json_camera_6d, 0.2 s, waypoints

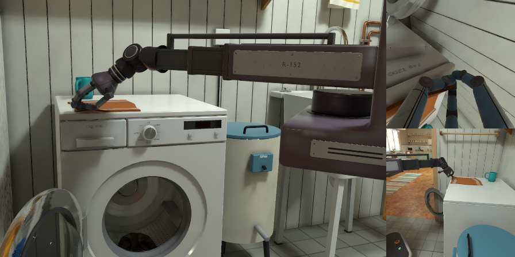R -372 -75 1263, -79 60 9, -61 -78 -11, 2, tips 0 2 140, 10 6 148, -10 10 149. Camera 1052, 3 -98 -19
{"arm": {"position": [-0.372, -0.075, 1.263], "rotation": [-0.002, 0.140, -0.990, -0.611, -0.784, -0.110], "gripper": 0.002, "thumb": [0.000, 0.002, 0.140], "index": [0.010, 0.006, 0.148], "middle": [-0.010, 0.010, 0.149]}}

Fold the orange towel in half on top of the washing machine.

{"arm": {"position": [-0.372, -0.092, 1.277], "rotation": [-0.104, -0.052, -0.993, -0.543, -0.834, 0.101], "gripper": 0.000, "thumb": [0.000, 0.008, 0.135], "index": [0.007, 0.004, 0.146], "middle": [-0.007, 0.004, 0.146]}}
